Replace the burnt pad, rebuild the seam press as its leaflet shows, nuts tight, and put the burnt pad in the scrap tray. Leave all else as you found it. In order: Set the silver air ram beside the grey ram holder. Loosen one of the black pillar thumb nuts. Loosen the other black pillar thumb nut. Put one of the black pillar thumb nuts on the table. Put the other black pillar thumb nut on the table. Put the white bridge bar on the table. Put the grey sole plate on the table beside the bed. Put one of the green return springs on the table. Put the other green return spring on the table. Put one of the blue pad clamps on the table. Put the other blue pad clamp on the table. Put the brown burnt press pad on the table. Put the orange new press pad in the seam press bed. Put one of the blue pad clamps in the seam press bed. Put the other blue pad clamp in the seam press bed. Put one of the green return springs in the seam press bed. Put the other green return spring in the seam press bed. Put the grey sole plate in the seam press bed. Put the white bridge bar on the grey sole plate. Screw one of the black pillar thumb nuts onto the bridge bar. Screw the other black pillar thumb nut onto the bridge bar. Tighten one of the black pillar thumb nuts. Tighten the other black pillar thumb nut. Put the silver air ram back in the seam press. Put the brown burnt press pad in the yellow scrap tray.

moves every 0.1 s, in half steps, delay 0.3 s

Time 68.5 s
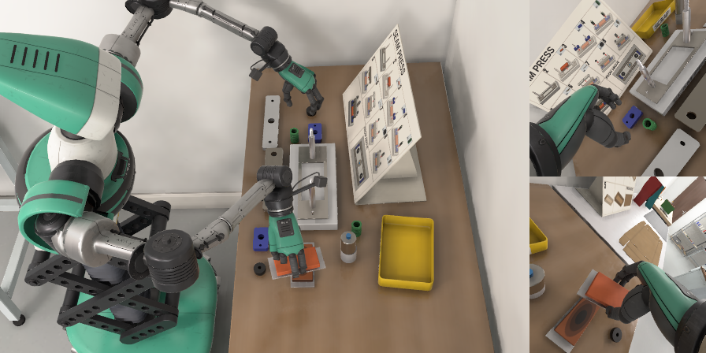C551 R492829450501600498521498402047t515515624i524577625m506577625r490541557l478541551e434763411 L499826571500600500409500542056t515489624i524417626m507418626r490459566l479461559e403760618

R511450571500462498500
R510452569500462500500
R512454569500462500500
R514458570498462500500
R513474572498462498500
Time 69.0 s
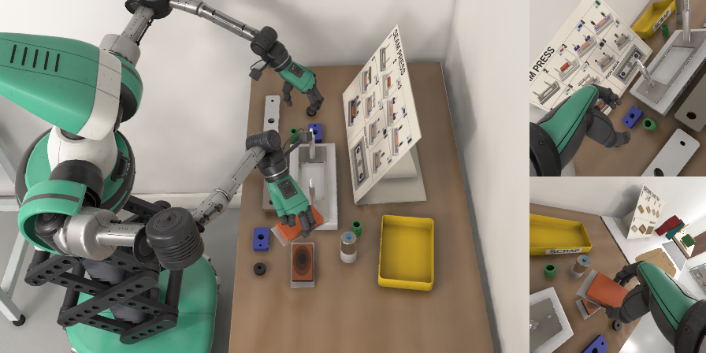C551 R495817469502600497554497416047t515515624i524577625m506577625r490543556l478542551e436757419 L499826571500600500409500542056t515489624i524417626m507418626r490459566l479461559e403760618

R511490571500462498500
R511498571500462500500
R514498570500462500500
R512500569500462498500
R512502569500462498500
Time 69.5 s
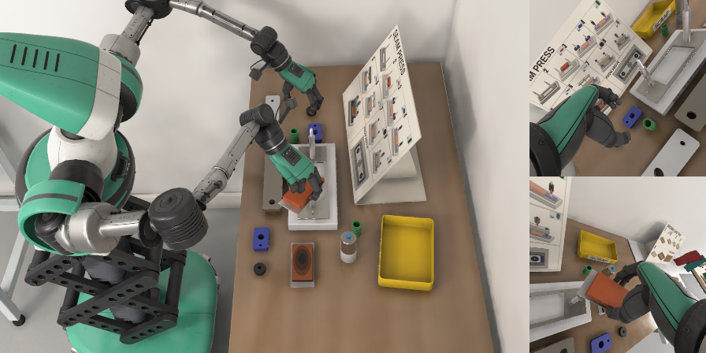C551 R499810488503600497580496440047t515515624i524577625m506577625r490543556l478542551e437754428 L499826571500600500409500542056t515489624i524417626m507418626r490459566l479461559e403760618

R512502569500462500500
R514504568500462500500
R512508565500464498500
R510518561500468498500
R506542545500476498500
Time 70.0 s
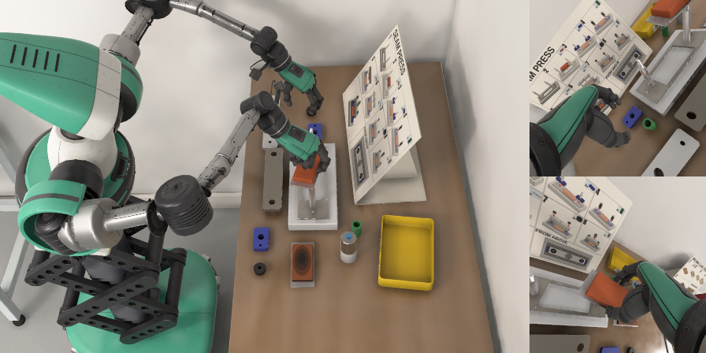C551 R502811507504600497596496471047t515515624i524577625m506577625r490543556l478542551e439755437 L499826571500600500409500542056t515489624i524417626m507418626r490459566l479461559e403760618

R501566528500486498500
R499590514502492500500
R497600508502496500500
R500590504500498500500
R502568504500498498500
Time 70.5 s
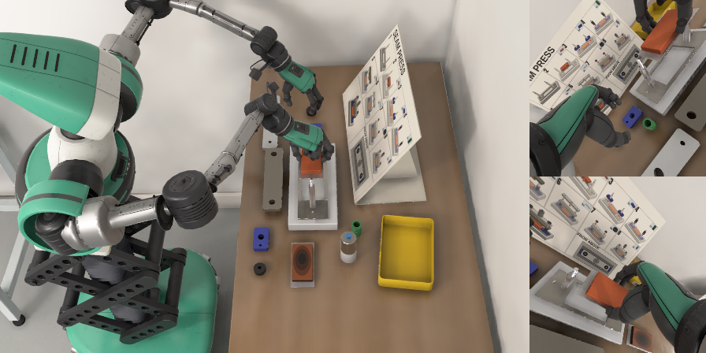C551 R504822520505600497600495493047t515515624i524577625m506577625r490543556l478542551e441761445 L499826571500600500409500542056t515489624i524417626m507418626r490459566l479461559e403760618

R502542502
R500524498
R500508498
hold
hold
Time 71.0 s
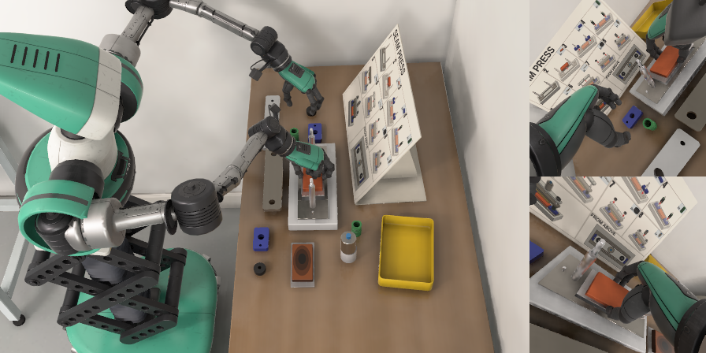C551 R504841521506600497600494495047t515515624i524577625m506577625r490543556l478542551e442771447 L499826571500600500409500542056t515489624i524417626m507418626r490459566l479461559e403760618

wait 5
R500500498
R501502494
R501506494
R500508498
R496506504
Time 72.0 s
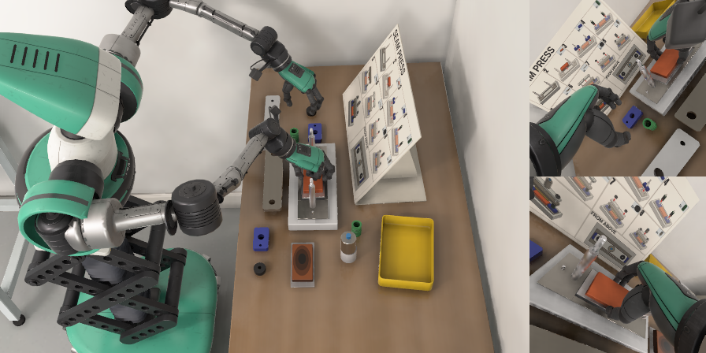C551 R505842520506600497600494495047t515515624i524577625m506577625r490543556l478542551e442771447 L499826571500600500409500542056t515489624i524417626m507418626r490459566l479461559e403760618

R491500507
R491500513e501512506
R495500516e501520508
R497500514502500504500e500520504
R497500512503500506500e500518502
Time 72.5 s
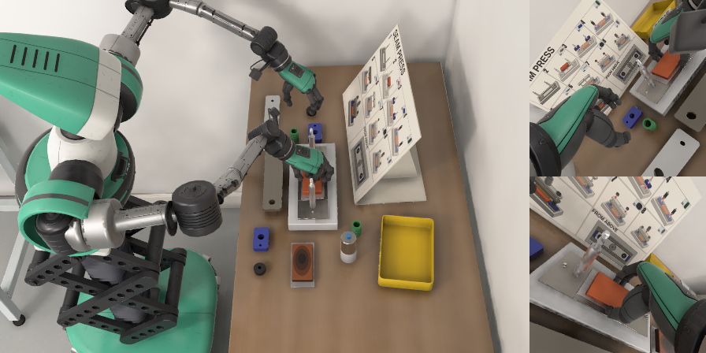C551 R504843521506600497600494495047t515515624i524577625m506577625r490543556l478542551e442772447 L499826571500600500409500542056t515489624i524417626m507418626r490459566l479461559e403760618

R497504510505498507500
R499506508505498507500
R499504506t505521496
R500502502
R500502498
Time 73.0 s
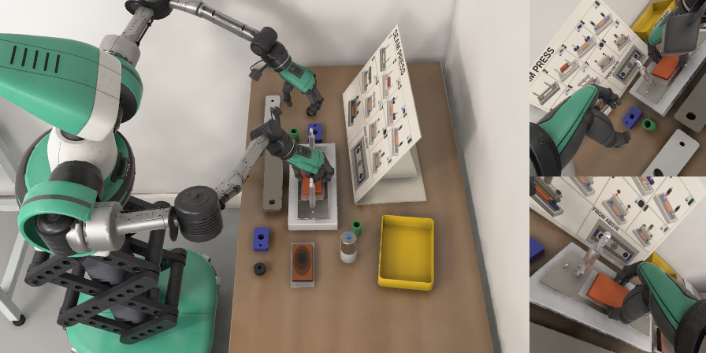C551 R504844521502600499600498494047t513515624i523577625m505577625r490543556l478542551e443777447 L499826571500600500409500542056t515489624i524417626m507418626r490459566l479461559e403760618

R500502496
L500500500
R500500498
hold
hold
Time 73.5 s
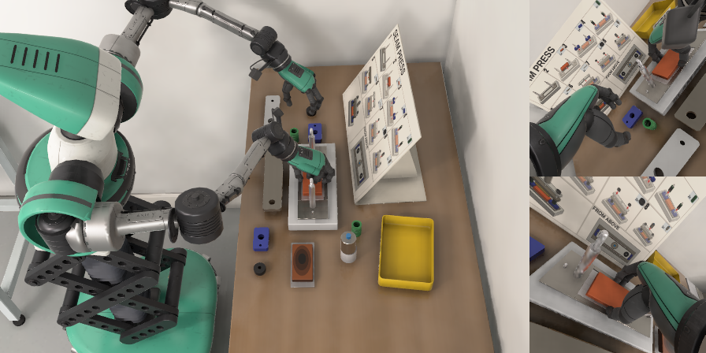C551 R504844521501600500600499495047t514515624i524576625m506577625r490543556l478542551e443777446 L499826571500600500409500541056t515489624i524417626m507418626r490459566l479461559e403760618

Rt503516498i499491499m500493499 L506514503498492502500t500502500i500498500m500497500
R502498498t501506500i499497500m500498500 L514532505496484502500
Rt500499500i500501500m500501500 L525550510492476501500
R500496498t500499500i500501500 L531562513490470501500
Rt500499500i500502500m500502500 L531566515490466503500
R496490498t500498500i500502500m500502500 L527562515490466501500
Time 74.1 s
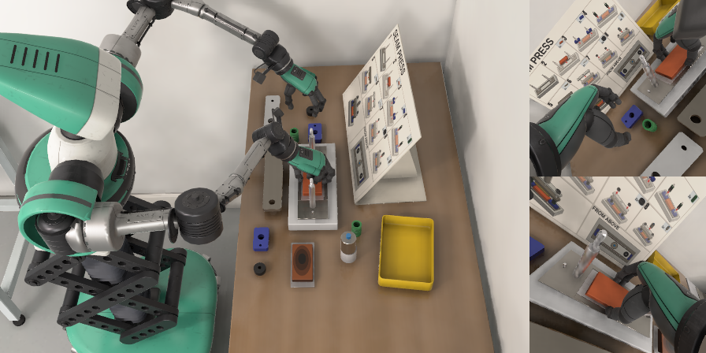C551 R504844520501600500600499495048t515514625i524577626m506577626r490543556l478542551e443777446 L501831572499600498406500534060t515490624i524416626m507415626r490459566l479461559e405760618

R488476495t500495500i500506500m500506500r500499501l500499501 L521550512492474501500
R477460492502500500500t500492500i500509500m500509500r500499502 L515534509494482499500
R459454486t500494500r500498506l501498505 L508516505
R446458481504500500500t500497500r500499504l501499504 L502504502
R430484475 L500500500
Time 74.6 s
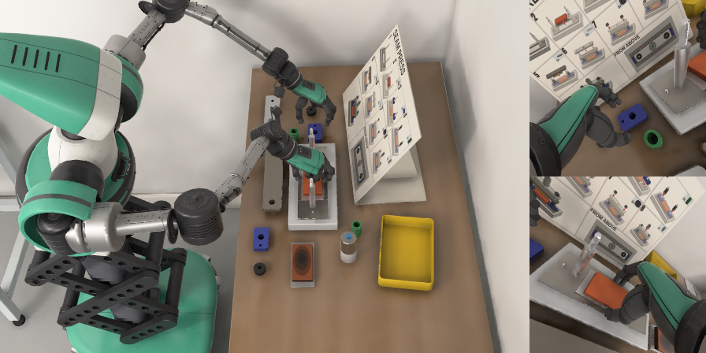C551 R503841519501600500600499495058t515510625i524582626m506582626r490542556l478541551e443775444 L508846575498599488400499508060t515491624i524416626m507415626r490459566l479461559e414760613

R417514468504500502500r501498503l501499503
R409534463504500502500r500498503 L500500500
R412540457506500503500r500499503
R427534443506500501500l500500502
R447526425504500500500r500501501
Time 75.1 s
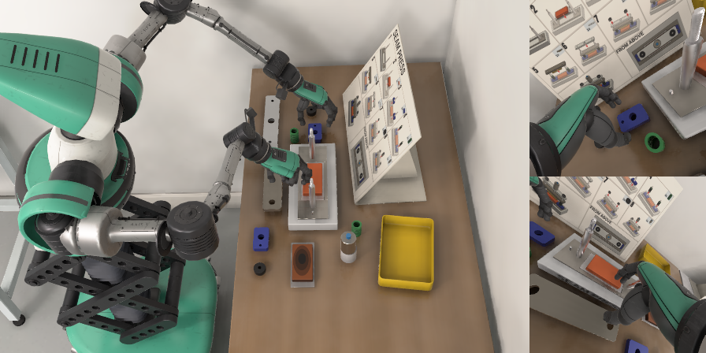C551 R485837513501600504600499495068t515505625i524588626m506588626r490540563l479539557e442770432 L509848575499599488400500506060t515491624i524416626m507415626r490459566l479461559e415761612

R467516406504500502500r500501501
R480512396506500503500r500501501
R488514396
R489516407504500500500r500500501
R489516429
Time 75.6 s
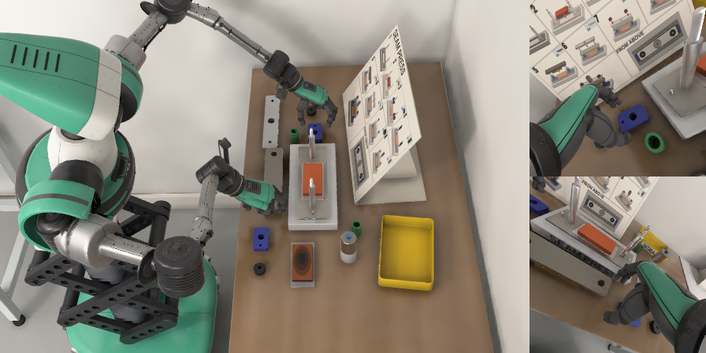C551 R471843495501600509600499494068t515505625i524588626m506588626r490540565l479539559e436772412 L509848575499599488400500506060t515491624i524416626m507415626r490459566l479461559e415761612

R493514451502500502500
R496510476
R499504492
R500500500500500500500
hold
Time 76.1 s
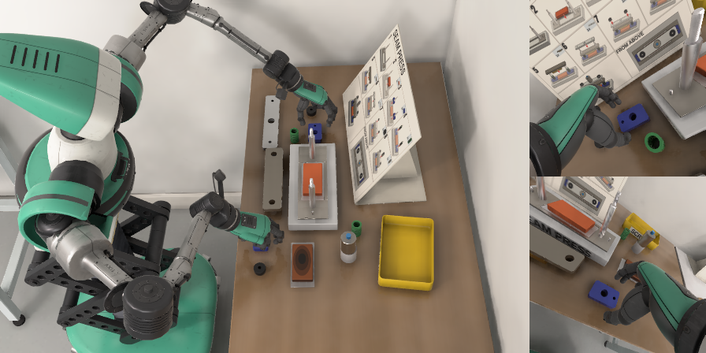C551 R468847475501599512600500494068t515505625i524588626m506588626r490540566l479539559e422774392 L509847575500599488400500506060t515491624i524416626m507415626r490459566l479461559e415761612

R500500500 L498500500
R502508498 L496508500
R504516498 L492516497
R504520500 L494520497
R502518500 L498516498
R500512500 L500510500
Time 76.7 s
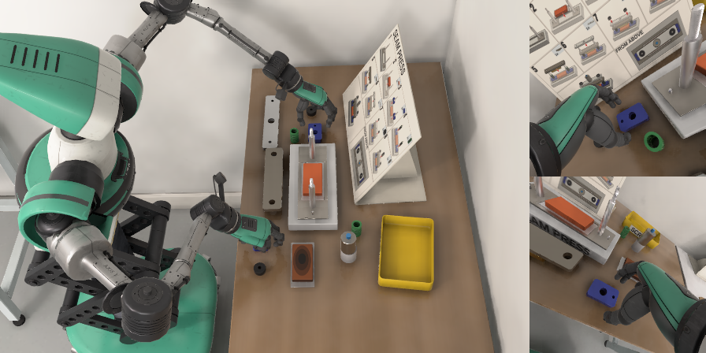C551 R468849475500599512600500495068t515505625i524588626m506588626r490540566l479539559e421775391 L508849575499599488400500506060t515491624i524416626m507415626r490459566l479461559e415761612

hold
hold
hold
R498500502t500505500i500495500m500494500 L500502500t500494500i500505500m500506500
R496502502t500511500i500490500m500489500 L502504500t500489500i500510500m500511500
Rt500511500i500489500m500488500 Lt500488500i500511500m500512500
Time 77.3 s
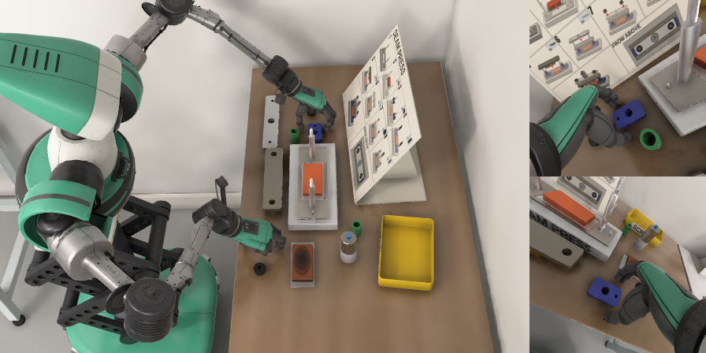C551 R469852475500599512600500494068t515505625i524588626m506588626r490540566l479539559e422776392 L508852575499599488400500506060t515491624i524416626m507415626r490459566l479461559e416762611

Rt500511500i500489500m500488500 Lt500489500i500512500m500513500
Rt500510500i500488500m500487500 Lt500490500i500507500m500506500
Rt500510500i500492500m500494500 Lt500501499i500502499m500501499
Rt500498500i500497500m500499500 L498500500500498502500t501492498i499504499m500504498r500500499l500500499
R500498500t500507498i499496499m500496498r500500499 Lt501484496i499508498m499508497r500500497l500500497
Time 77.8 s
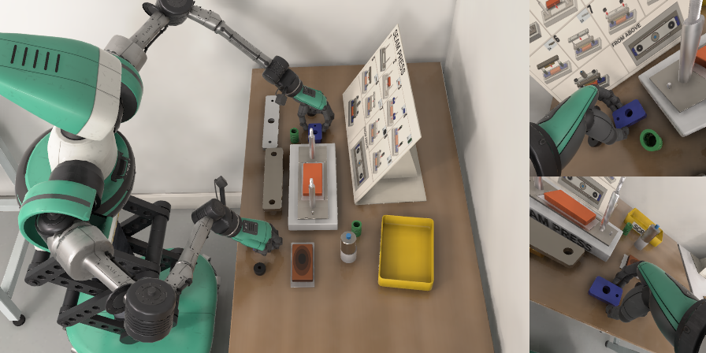C551 R468852475500599512600500495041t515518625i524574626m506573626r490540566l479539559e422777392 L508852575500599488400500506037t515480625i524428626m507428626r490459566l479461559e416762611

R500490500t501516496i499492498m500491497r500500497l501501498 L500492500500500500500t502478495i499511498m499510497
R502480500t502524494i498490497m500489496 L498480498r500500497l501500497
R513458507t502522495r500500497l501500497 L497458492t502478495i499512498m500511497r500500497l501499498
R529438517t502523495i499488497m499488496r500500497l500500497e511466515 L495436485i499512497l501499498
R546422526r500500497e518456524 L494416473r500500497l500500498e477480510
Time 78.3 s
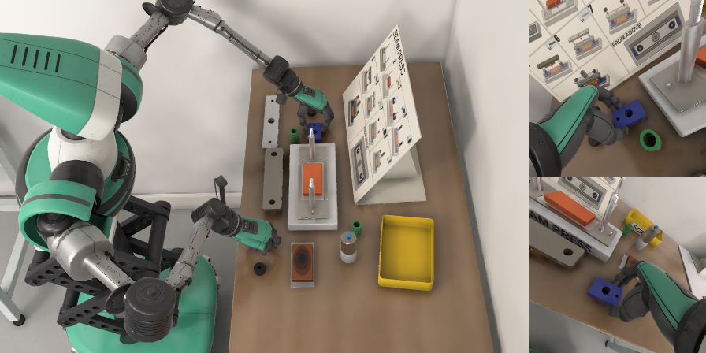C551 R468851475500599512600500495035t515520624i524570626m507570626r490540564l479539558e422776391 L508852575499599488400500505035t515479624i524429626m506429625r490459563l479461557e416762611

R555412531r500500497l500500498 L495406465
R561406534r500500497l500501498 L496402459r500499497l500500498
R561406536 L496400455
R559408536i498489497r500501498l500501498 L496404453
R559416534 L496414453r499499498l500499499
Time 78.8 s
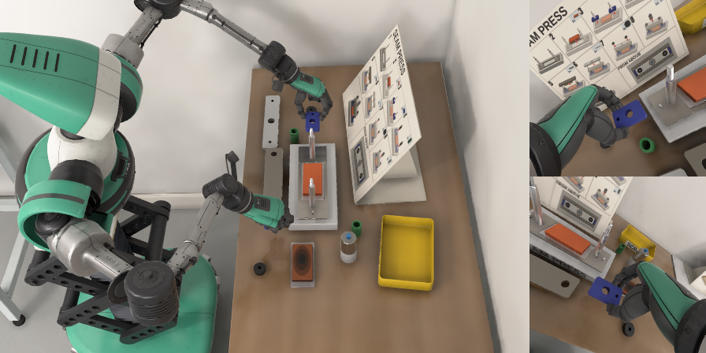C551 R479833481500599512600500495035t515520624i524569625m506569625r490540560l479539554e425768396 L507832569499599488400500505035t515479624i524430626m507430625r490459559l479460554e411757613

R561440532500498498500 L497444443
R559470532r500501499l500501499 L498478434500498500500
R554494527 L498500438
R544504522 L497506451
R525506512r499501499 L496506474
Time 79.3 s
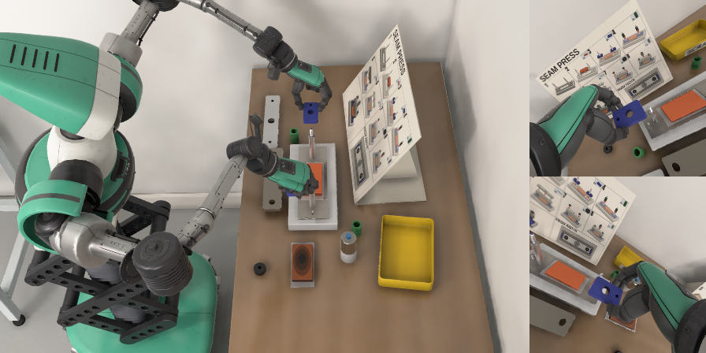C551 R495813490500599512600500495035t515520624i524569625m506569625r490541558l478541552e431760407 L506812555499599488400500505035t515479624i524430626m507430625r490458556l478459552e411748610

hold
hold
hold
R502506500504498498500 L500506502496500500500
R504514502508494499500 L500514504494498499500
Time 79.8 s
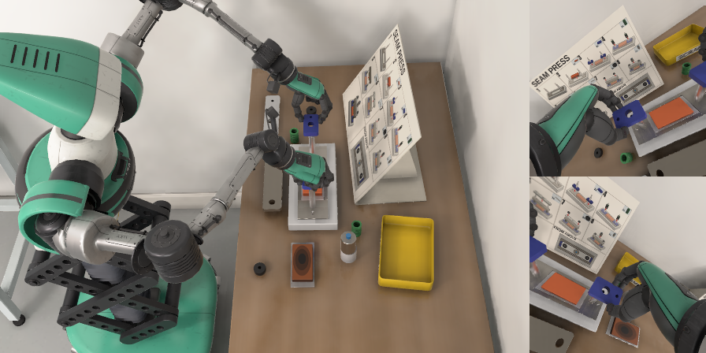C551 R503813494500599512600500496035t515520624i524569625m506569625r490542556l478542551e435761414 L505813547500599488400500504035t515479624i524430626m507430625r490458556l478459552e415744605

R502526502 L500526504
R500532502 L500532502
R500530500 L500530500
R500522500 L500524498
R498516500e502502502 L498518500
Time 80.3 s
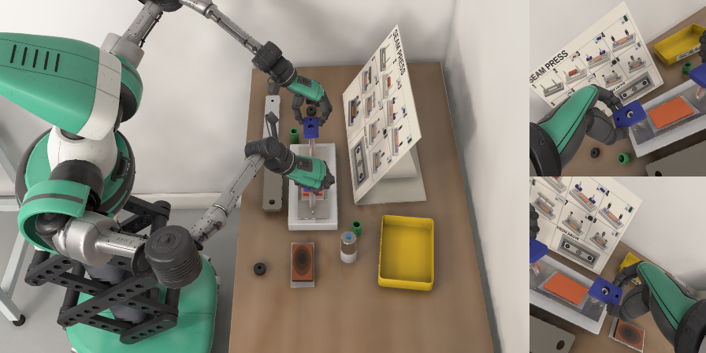C551 R503817494501599516600500498035t515520624i524569625m506569625r490542556l478542551e435763413 L505817547500599485400500503035t515479624i524430626m507430625r490458556l478459552e415746606

R498512500e502496504 L498512500
Re500500500 L500506500
R500500502
hold
hold
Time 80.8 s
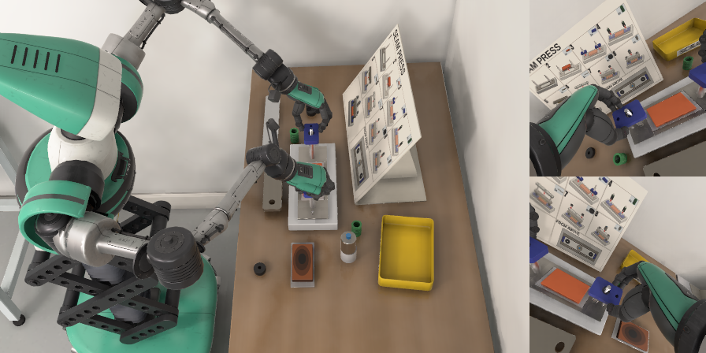C551 R503822494501599516600499498035t515520624i524569625m506569625r490542556l478542551e435765413 L505822547500599485400500504035t515479624i524430626m507430625r490458556l478459552e417748605

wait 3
R498500502
hold
hold
R498518502t501523494r500501499 L498518500
R498540502 L498538500
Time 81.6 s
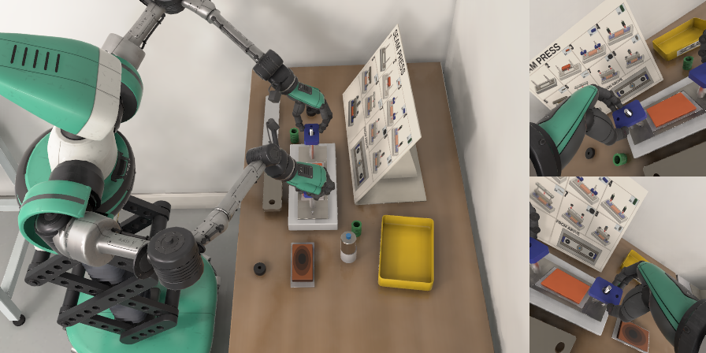C551 R503823494501599516600499498034t515520624i524569625m506569625r490542556l478542551e435765413 L505822547500599485400500504035t515479624i524430626m507430625r490458556l478459552e417748605

R498554502 L500556500
R498560502 L502560500
R498560504 L500560502
R498556504 L498554502500500500500
R498542502 L498540502
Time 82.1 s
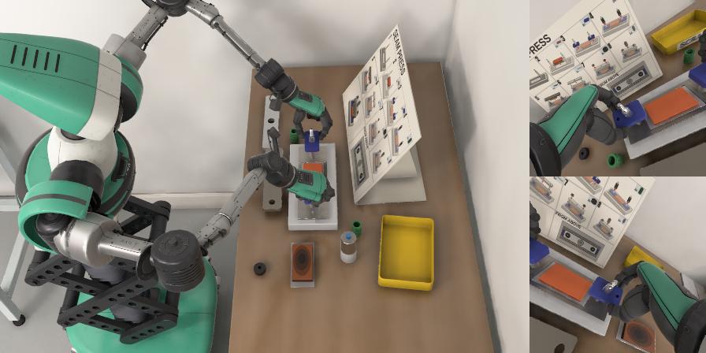C551 R503831494501599516600499498034t515520624i524570625m506569625r490543556l478542551e436768413 L505831547500599486400500504035t515479624i524430625m507430625r490458556l478459552e419749604

R498530502 L500524502t503477494r500499499l500499499
R498520502 L500514500
R498516502 L498512500
L498508500
hold
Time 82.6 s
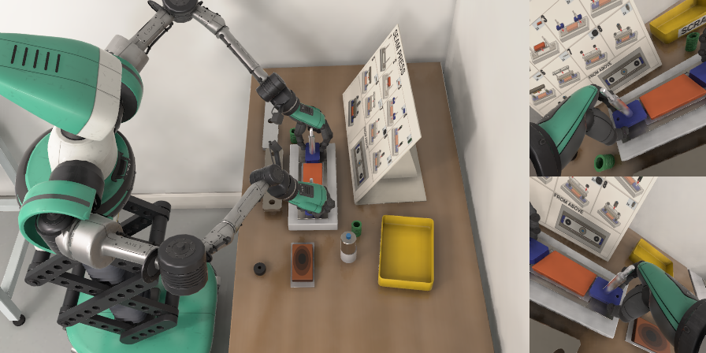C551 R503842494501599516600499498034t514520624i523570625m506570625r490543556l478542551e437774414 L506843547499599486400500504035t515479624i524430625m507430625r490457556l478458551e423754603

hold
Rt502517496i499491498m500491497 Lt502483496i499508498m499507498
Rt501506499i500497499m500497499 L498500502t501494499i499503499m500503499
R498498502t500499500i500501500m500501500 L498498502t500501500i500499500m500499500
R498496500t500499500i500501500m500501500 Lt500501500i500499500m500499500
R500494500t500498500i500501500m500501500 L498496500t500502500i500499500m500498500
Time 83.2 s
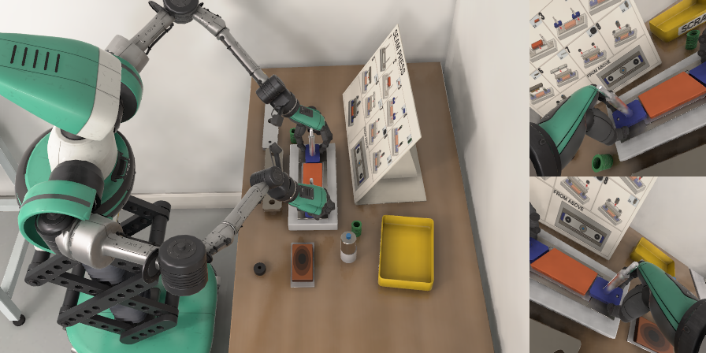C551 R503844494501599516600499498035t514520624i523570625m506570625r490543556l478542551e437775415 L505844547500599486400500504035t516479624i524430625m507430625r490457556l478458551e424755603

R502488500t500498500i500502500m500502500 L498492502t500502500i500498500m500498500
R513478495498498500500t500495500i500506500m500507500r500499501l500499501 L495480508502504500500t500505500i500494500m500494500r500501501l500501501
R529470489494492499500t500492500i500510500m500510500r500499502l500499504 L489472515504508500500t500508500i500490500m500491500r500501502
R556476477490486499500t501495500r500498506l500499503 L475472534508514499500t499506500i500493500r500502506l501502505
R579486467488480499500r500499504l501499505 L463480553512522499500r500501504l501501504
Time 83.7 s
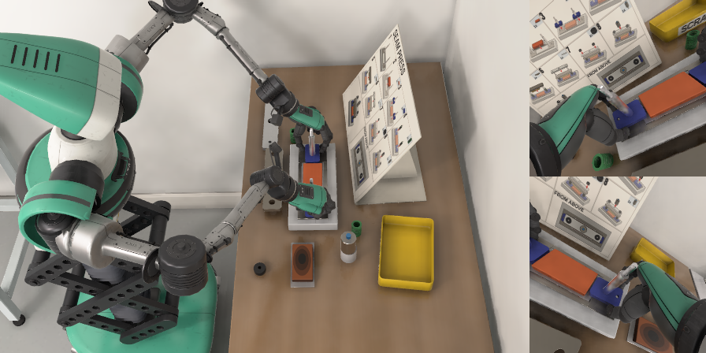C551 R503843495501599516600500498040t514517624i524572625m506572626r490543556l478542551e437774415 L505843547500599486400500504040t516482624i524427626m507426625r490457556l478458551e423754603

R590500464486478499500l501499504 L458498562514526499500l501501506e441514549
R586510466486478499500r500500502l501499504 L456514562514526499500r500500502e443526547
R567516470488484499500 L465518551510522499500l501501503e455520534
R546514476492488497500r500500502 L477512534506516499500r500500502l500500502
R523510486r500500502 L486506517504508500500r500500502l500500501
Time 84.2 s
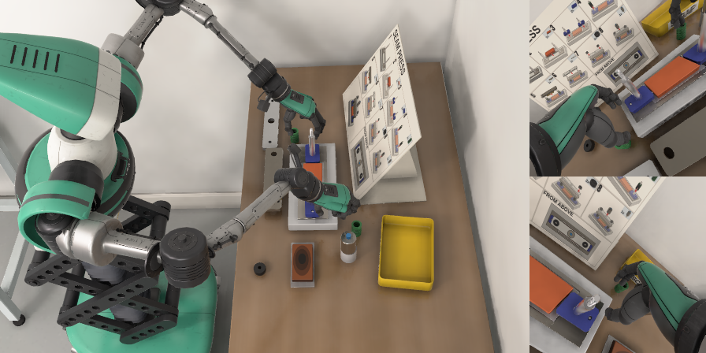C551 R519838488499600507599500512056t515511624i524582625m506582626r490541561l478540557e439773419 L498838558499600494402500519056t515489624i524418626m507418626r490459561l478460556e413753611

Rr500500502l500500501 Lr500500502l500500501
Rr500500502 Lr500500502
Rr500500502 Lr500500502
R500502500 L500502500
R502512500 L500512500
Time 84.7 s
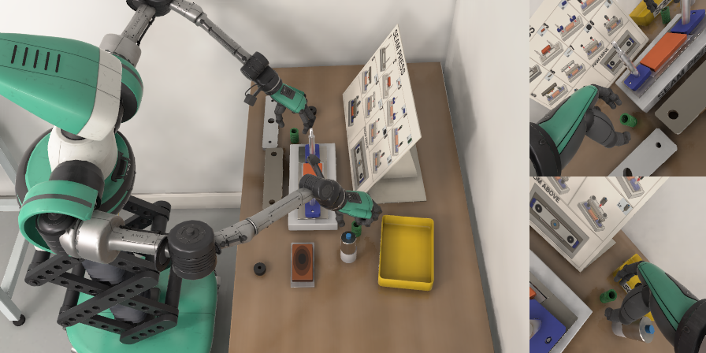C551 R530841483500600501598500521056t515511624i524582625m506582626r490541564l479539559e441777425 L492841566500600500405500531056t515489624i524418626m507418626r490459564l478461559e405757616

R502524500 L502522500
R502530500 L502528498
R502526500 L500526498
R500514500 L498516498
hold
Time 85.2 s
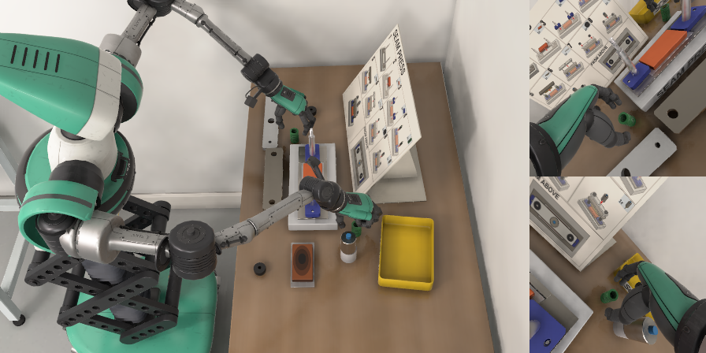C551 R530844483500600501598500521056t515511624i524582625m506582626r490541566l478539560e441778425 L492844566499600500405499530056t515489624i524418626m507418626r490459566l478461560e407757616

R498500500
R500500500
hold
Rt500503500i500497500m500497499 Lt500497500i500503500m500503500
R502498500t500509500i500492500m500491499 L500502502t500492500i500508500m500509500
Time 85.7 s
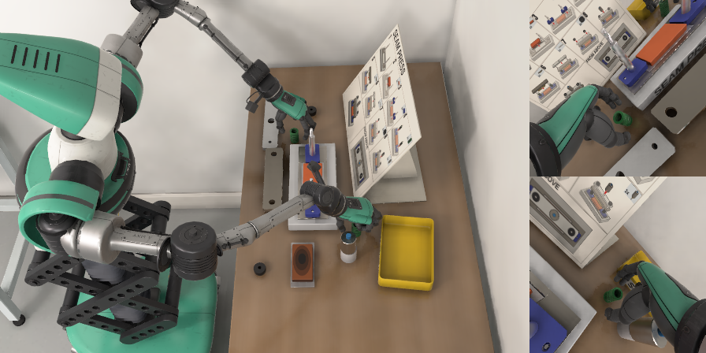C551 R530848483500600501598500521056t515511624i524582625m506582626r490541566l478539560e441780426 L492848566499600500405499530056t515489624i524418626m507418625r490459566l478461560e408758615

R504498500t500512500i500488500m500488500 L500502504t500488500i500512500m500512500
Rt500511500i500488500m500488500 Lt500489500i500513500m500512500
Rt500510500i500487500m500488500 Lt500489500i500513500m500513500
R500500498t500510500i500487500m500488500 L500500500t500490500i500512500m500512500
Rt500510500i500494500m500495500 Lt500489500i499507500m500506500
Rt500501500m500499500 Lt500498499i499503499m500501499
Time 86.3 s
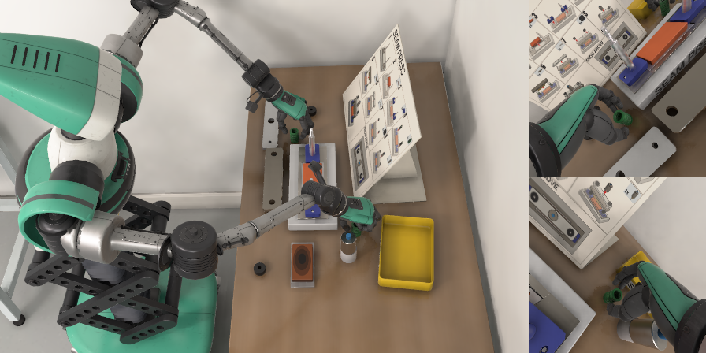C551 R531848483500600501598500521033t515522624i524571626m506570625r490541566l478539560e441780427 L492848566499600500405499530034t515478625i524430626m507429626r490459566l478461560e408758615

Rt500507498i499496498m500497498r500500499l501500499 Lt501491496i498506497m499503497r500500498l500500498
R500494498t501514495i498492497m500493496r500500497l501500497 L500494500t502484494i498510496m499507496r500500497l501500497
R498484500t502519493i498490496m500491495 L500484498t503481494i498511496m499508497
R491462505500498500500r500500497l501500497 L503466492t503481494i498512496r500500497l501499497
R479446514500496500500t502519494i498489497m500490497r500500497l501500497 L507446487500502500500t503484496i499510497m500505498r500500497
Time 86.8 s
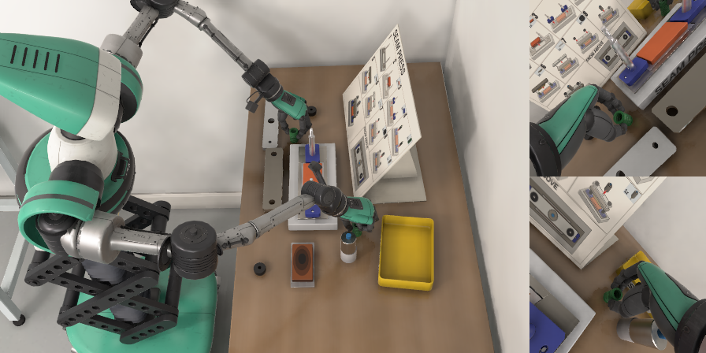C551 R531848483500600501598500521019t515528625i524562626m506563626r490541566l478539560e441781427 L492848567499600500405499530019t514472624i524438626m506439625r490459565l478461559e408758615

R464430523500494500500 L514426475500506500500t502488497i499509498m500504499l500500498
R451420528500492500500r500500497l500500498 L518416463500508500500r500500497l500500498
R445414533500490500500l500500498e490444479 L520410456500508500500i498509497l500500498
R442412537500490500500r500501497l500500498e488444483 L518408454500510500500r500499497l500499498
R444412537500490502500 L520410454500510500500
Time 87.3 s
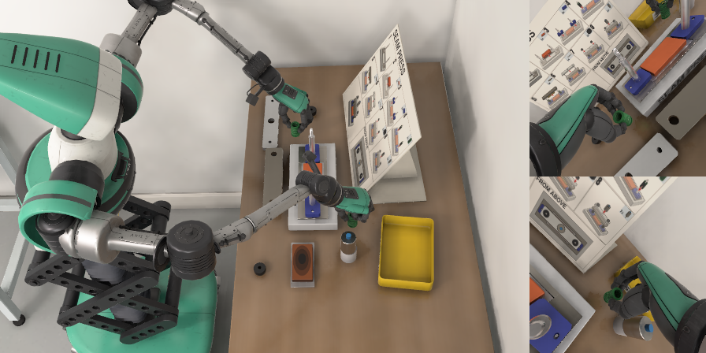C551 R527837485500600501597500524017t515529624i524561626m506562625r490540561l479539555e440775423 L494837564499600500405500532017t515471624i524438626m506440624r490459561l479460555e407754615

R444416537500490502500r500501498l500501499 L522416454500510500500
R449430533500490502500 L527432452500510500500r500499498l500499498
R453452530500492502500 L525454452500510500500
R460476524500492500500r499501499l500501499 L522480456500508500500
R466492521500494500500 L520494464500506500500
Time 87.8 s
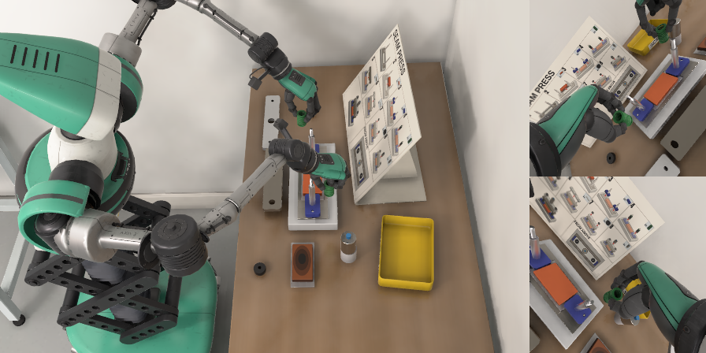C551 R513815494501600500595499532017t515529624i524561626m506561625r490541558l479539552e437762418 L500814552499600500408499540017t514471624i524438626m506440625r490459557l478459552e410746609

R481498512 L512500479
R491500505500498502500 L503500492498502498500
L498500500
hold
R500498500
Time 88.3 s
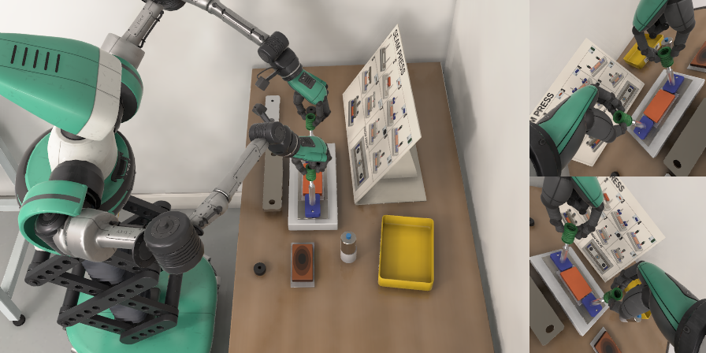C551 R503808500500600500593499537017t515529624i524561626m506561625r490542556l478541551e436758418 L505808541499600500411499546017t514471624i524438626m506440625r490458556l478458551e417742602

hold
hold
R500498498
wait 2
R500500500
hold
R500504500 L500502502
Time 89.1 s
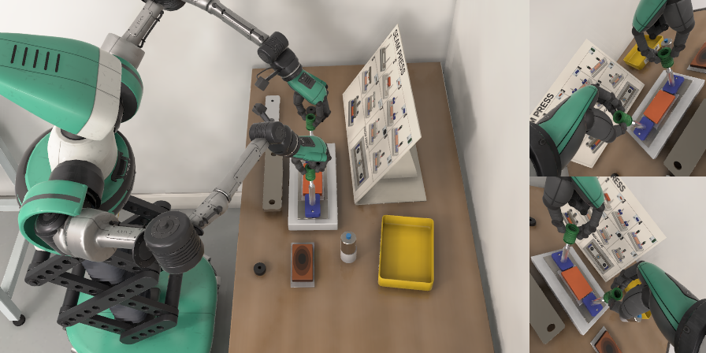C551 R503808500500600500593500538017t515529624i524561626m506561625r490542556l478541551e436758418 L505808541500600500411500546017t514471624i524438626m506440625r490458556l478458551e417743602

R500510500502500498500 L500508504
R500520498 L502520504
R500530496 L502530502
R500532496 L502532500i498510497m500503499r499499500
R500526498 L500530500
R500518498 L498524500
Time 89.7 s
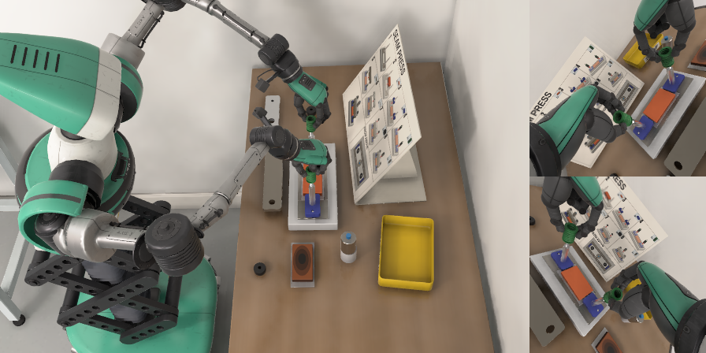C551 R503812500501600501593499538017t515529624i524561626m506561625r490542556l478541551e436759417 L505811542500600500411500546017t514471624i524438626m506440625r490458556l478458551e417743602

R498514500 L498516500
R498510500 L498510500
R500504500
hold
hold
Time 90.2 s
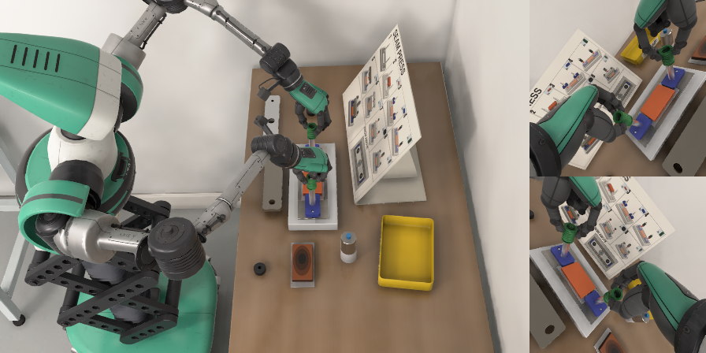C551 R503818500500600501593499538017t515529624i524561626m506561625r490542556l478541551e436762416 L505818542500600500411500546017t514471624i524438626m506440625r490457556l478458551e419745602

hold
R500520500 L498522500
R500542500 L498544500
R500560500 L500562500
R500562500 L502564500t502487496i498511496
R498552500 L500552500
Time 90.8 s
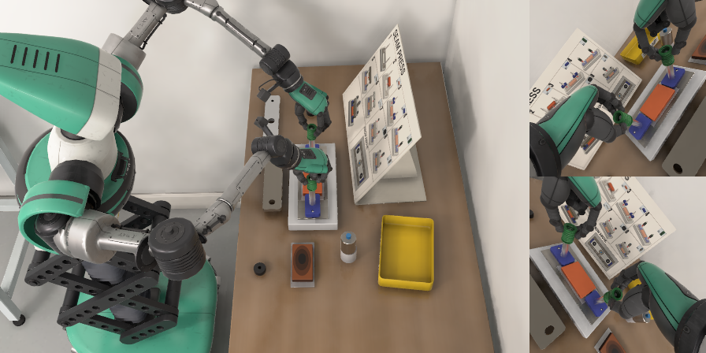C551 R503819500501600501593499538017t515529624i524561626m506561625r490542556l478541551e437763417 L505820542500600500411500546017t514471624i524438626m506440625r490457556l478458551e419745602

R498536500 L498534502
R498524502 L498522502
R498516500 L498518500
R500508500 Lt502485496
R500502500
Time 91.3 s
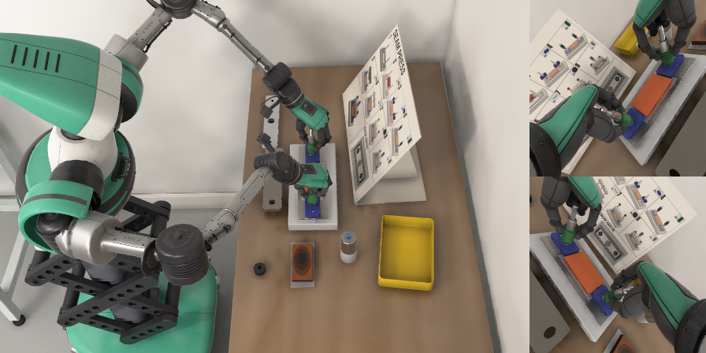C551 R503833500500600501593499538017t516529624i524561626m506561625r490542556l478541551e438769417 L505834542500600500411500546017t514472624i524439625m506441625r490457556l478458551e423749600

Lt502483495i498511496m500504498
hold
Rt500514496i499492497m499493497r500501499l500501500 L502500504t502487497i498509498m500503499
Rt500505499i500497499m500497499r500501500l500501500 L508496517t501496499i499503499m500501500
R500498500t500499500i500501500m500501500r500499500l500499500 L515490534t500501500i500499500m500499500
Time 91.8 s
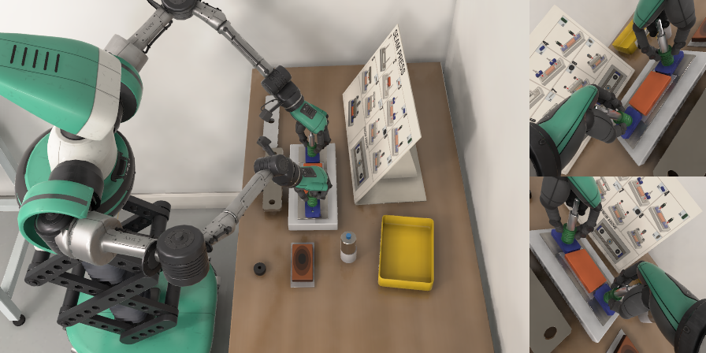C551 R503836500501600501593499538017t516529624i524561626m506561625r490542556l478541551e438770417 L505836542500600500411500546017t514471624i524439625m506441625r490457556l478458551e424749599

Rt500499500i499502500r500499500l500499500 L521490552t499502500m500498500
R500496500t500499500i499502500m500502500 L516492562t499504500i500498499m500497500
R500492500t500498500i500502500m500503500 L495484570500498500500t500507500i500492500m500490500r500501504l500501503
R500482500t500495500i500507500m500507500r500500502l501500501 L475472572500494498500t500512500i500487500m500485500
R498460504t500489500i500512500m500512500r500499504l501498503 L459466568500494500500t501515501i499484501m500482501r501503504l501502506
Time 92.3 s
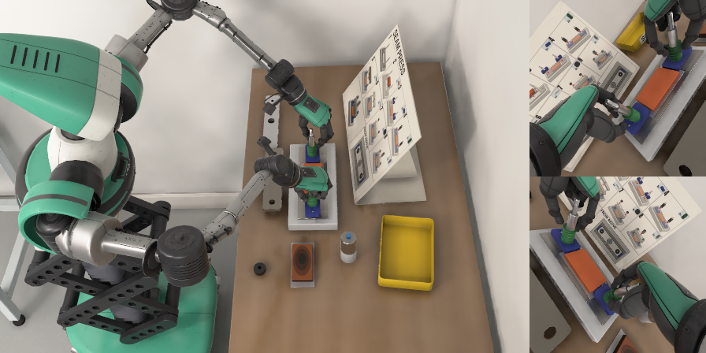C551 R503836500500600501593499538020t515527624i524562626m506562625r490542556l478541551e438770417 L508835548500600500411500546017t514471624i524438625m506440625r490457556l478458551e423752602

R493440507500504498500t500486500i500516500m500515500r500499503l501499505 L456468562502494500500t501510501i499489500r500501505l501501504
R478438522501510494500t500483500i500517500m500517500r500499506 L465474547t501504500r500501505l500500503
R462450537501518492500t500486500i500514500m500515500l500500502e500462520 L475484532500498502500r500500504l500500502
R447488553501524490500t500492500r500500504l500500502 L489492515
R436528562501528488500r500500502 L497498506r500500502
